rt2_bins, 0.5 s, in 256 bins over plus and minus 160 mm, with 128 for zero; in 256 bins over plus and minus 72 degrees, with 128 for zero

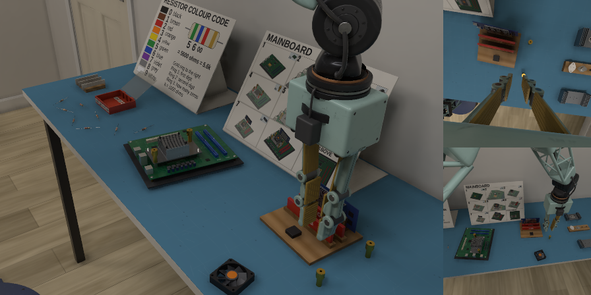R 569 -742 134, 0 1 -100, -3 -100 -1, 30. Camera 75 -1125 632, 52 68 -51, 79 -61 0

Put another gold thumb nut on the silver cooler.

0 126 113 83 128 128 130 212
